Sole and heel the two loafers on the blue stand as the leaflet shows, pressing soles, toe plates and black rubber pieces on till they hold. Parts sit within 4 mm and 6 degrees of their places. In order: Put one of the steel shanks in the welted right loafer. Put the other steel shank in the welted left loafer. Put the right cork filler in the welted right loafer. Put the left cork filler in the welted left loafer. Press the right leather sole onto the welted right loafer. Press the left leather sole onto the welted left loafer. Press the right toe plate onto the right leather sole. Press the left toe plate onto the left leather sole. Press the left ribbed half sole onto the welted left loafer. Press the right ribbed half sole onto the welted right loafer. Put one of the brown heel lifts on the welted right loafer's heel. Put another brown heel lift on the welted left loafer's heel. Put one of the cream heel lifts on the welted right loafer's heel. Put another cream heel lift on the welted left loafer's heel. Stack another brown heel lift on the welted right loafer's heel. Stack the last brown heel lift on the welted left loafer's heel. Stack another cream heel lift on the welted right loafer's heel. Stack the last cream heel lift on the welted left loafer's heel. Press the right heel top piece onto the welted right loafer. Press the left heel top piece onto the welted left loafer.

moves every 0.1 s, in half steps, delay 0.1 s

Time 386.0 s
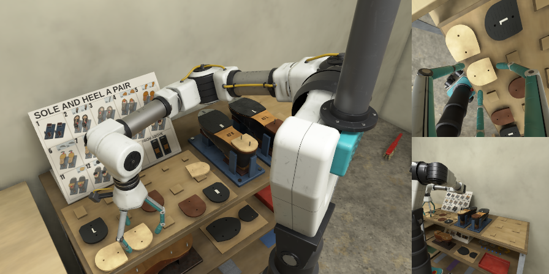C539 R458700389500600501530500596088t500450699i544525699m456525699e506626464

R500512497
hold
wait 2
Rt500505500i495497500m504498500
hold
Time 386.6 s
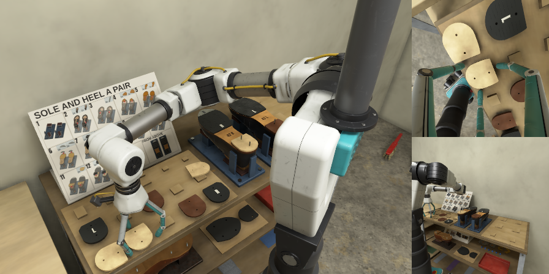C539 R458702389500600500530500596088t500450699i544525699m456525699e506627463

Rt500505500m504498500
Rt500505500i496498500m504498500
Ri496498500m504498500
Rt500504500i496498500m504498500
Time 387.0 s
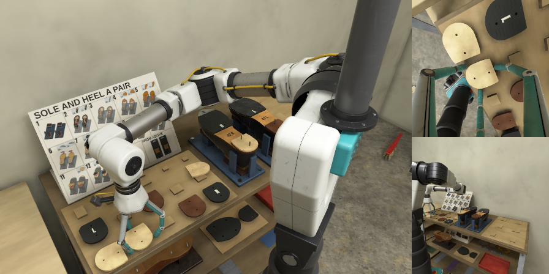C539 R458702389500600500530500596077t500456699i539522699m461523699e506627463

Rt500500501i500500501m504497500
Rt500506500i492495499m508495499
Rt500513498i483490497m516491497
Rt500520496i475486494m523487495
hold
Rm523486495
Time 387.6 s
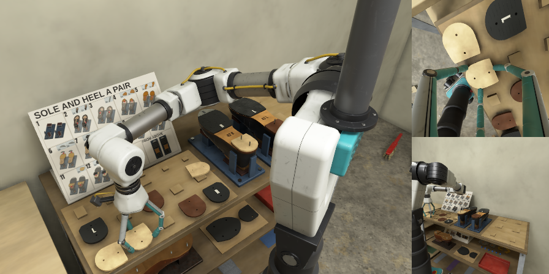C539 R458702389500600500530500595070t500460699i536521699m464521699e506627463

Rt500517497i477485495
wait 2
R509476505
R521452514
R541430534
R563422552
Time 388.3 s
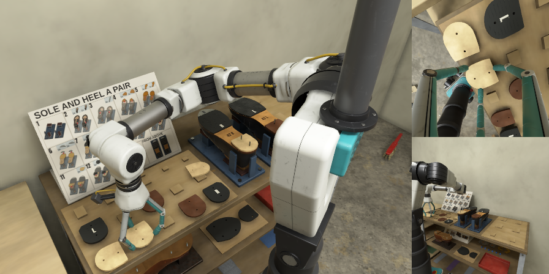C539 R459699390500600500530500595069t500460699i536521699m464522699e506625465

R580420564
R589424572
R595430576
R598438580
